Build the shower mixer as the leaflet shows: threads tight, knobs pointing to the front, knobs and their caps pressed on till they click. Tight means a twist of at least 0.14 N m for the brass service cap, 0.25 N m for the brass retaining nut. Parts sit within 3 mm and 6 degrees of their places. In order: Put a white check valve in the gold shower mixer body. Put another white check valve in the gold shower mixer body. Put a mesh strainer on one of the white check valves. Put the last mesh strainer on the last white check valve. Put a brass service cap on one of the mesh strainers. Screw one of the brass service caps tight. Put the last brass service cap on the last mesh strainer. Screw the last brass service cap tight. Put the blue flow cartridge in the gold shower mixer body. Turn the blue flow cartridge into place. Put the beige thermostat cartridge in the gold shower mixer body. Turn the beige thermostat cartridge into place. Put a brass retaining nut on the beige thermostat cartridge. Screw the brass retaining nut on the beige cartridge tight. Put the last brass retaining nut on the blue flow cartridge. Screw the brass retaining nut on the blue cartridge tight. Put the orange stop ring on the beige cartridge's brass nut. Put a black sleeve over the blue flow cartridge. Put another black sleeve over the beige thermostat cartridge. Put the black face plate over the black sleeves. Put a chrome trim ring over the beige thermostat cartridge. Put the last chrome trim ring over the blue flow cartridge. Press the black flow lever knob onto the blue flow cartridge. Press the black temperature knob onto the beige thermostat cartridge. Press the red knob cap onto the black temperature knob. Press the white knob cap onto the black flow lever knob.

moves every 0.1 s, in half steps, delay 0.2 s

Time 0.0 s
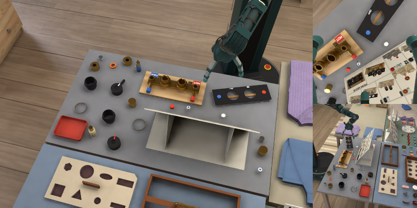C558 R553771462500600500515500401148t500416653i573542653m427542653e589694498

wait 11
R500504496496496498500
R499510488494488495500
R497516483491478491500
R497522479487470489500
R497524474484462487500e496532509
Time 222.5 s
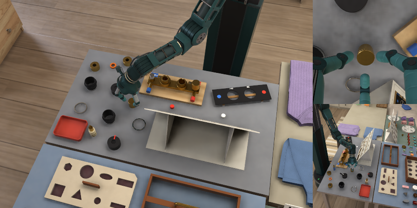C558 R457813454500600500600500504046t500469653i527516652m473516652e526754497

R503514504
R503524504
R501528503
R500524500
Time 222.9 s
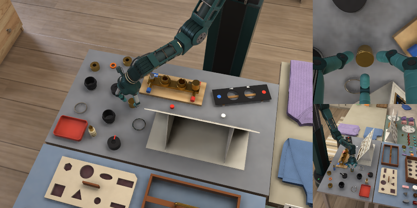C558 R458815455500600500600500504046t500469653i527516652m473516652e526754497

R500518500
R500510500
hold
hold
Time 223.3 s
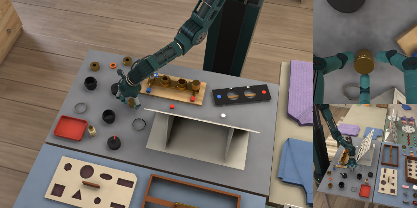C558 R458820455500600500600500504046t500469653i527516652m473516652e526754497

R501500498
Rt500504499i498499500m502499500
Rt500506499i496498500m504498500
hold
Rt500504500i496498500m504498500
Rt500504500i496498500m504498500
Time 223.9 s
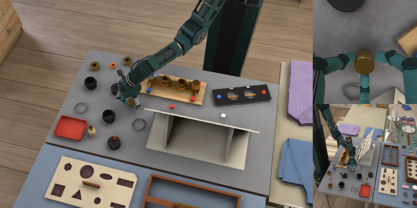C558 R458820454500600500600500504040t500473652i525514652m475515652e526754497

Rt500504500i496498500m504498500
Rt500499500i496498500m504498500
Rt500502499i497498499m503498499
Rt500507497i491495496m509495496
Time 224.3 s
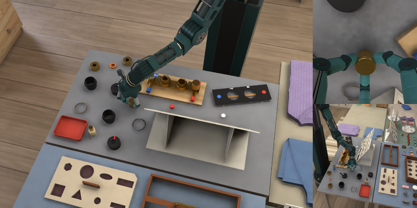C558 R458820454500600500600500504033t500476653i522513653m478513653e526754497

Rt500513495i486492493m514492493
Rt500513495i484491492m516491492
R500498500
R500490500e498488499
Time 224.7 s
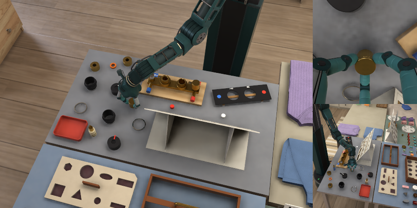C558 R458820454500600500600500504030t500477652i521512652m480512652e526754497

R500474500e498472499
R498458499e498458499
R500446500e500456500
R500444500e500456500
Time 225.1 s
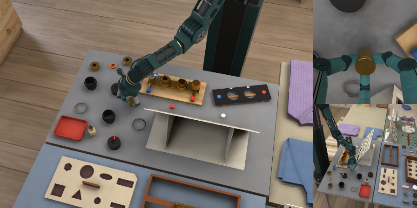C558 R458816454500600500600500504030t500478652i521512652m480512652e526751497

R502448501e500456500
R500454500e498454499
R500462500e498454499
R500474500e496458498
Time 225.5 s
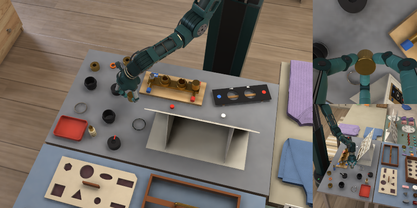C558 R458805454500600500600500504030t500478652i521512652m480512652e526742497

Re498478499
hold
hold
hold
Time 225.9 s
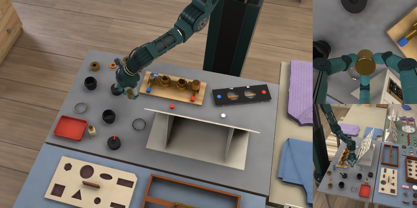C558 R458801454500600500600500504030t500478652i521512652m480512652e526734497

hold
R507498508
R516498521500498500500
R530498539500496500500
R539496555500494500500
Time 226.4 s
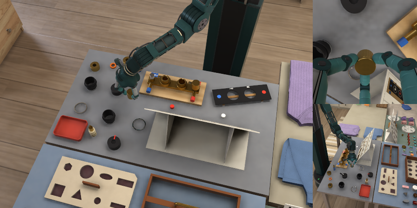C558 R458801455500600500600500504030t500478652i521512652m480512652e527735497

R546494565501494498500
R548494569501494498500
R548494569500494500500
R547496568500494500500
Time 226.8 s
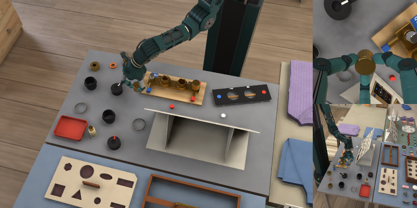C558 R465800465500600500600500508030t500478652i521512652m480512652e536743507

R547500563501494498500i485490492m514491493
R543508557i485490492m514491493
R534512544i485490493m514491493
R522510527i486490493m514491493
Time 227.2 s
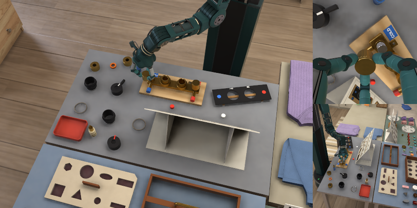C558 R475799479500600500599500512030t500478652i521512652m480512652e548748518

R510506512i486490493m514491493
Ri486490493m514491493
Ri486490493m514491493
Ri486490493m514491493
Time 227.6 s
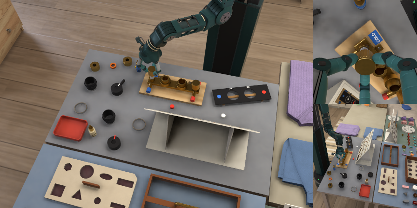C558 R480801486500600500599500512030t500478652i520512652m480512652e554750522

Ri486490493m514491493
Ri486490493m514491493
Ri486490493m514491493
R499500497i486490493m514491493
R496502494i486490493m514491493
R496506496i486490493m514491493
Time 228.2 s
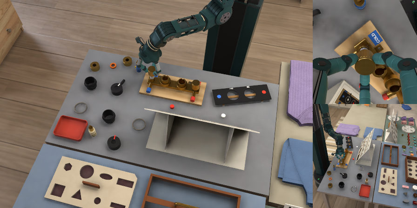C558 R480801486500600500599500512030t500478652i520512652m480512652e554750522

R496508498i486490493m514490493
R500508500i486490493m514490493
R502508501i486490493m514490493
R502508501i486489493m514490493
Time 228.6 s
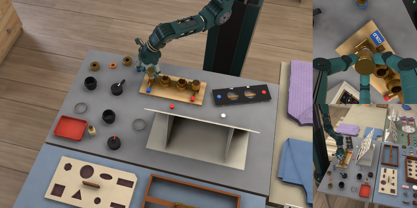C558 R480802485500600500599500512030t500478652i520512652m480512652e553750522

R500508500i486489493m514490493
R500508500i486489493m514490493
R500508500i486489493m514490493
R500508500i486489493m514490493
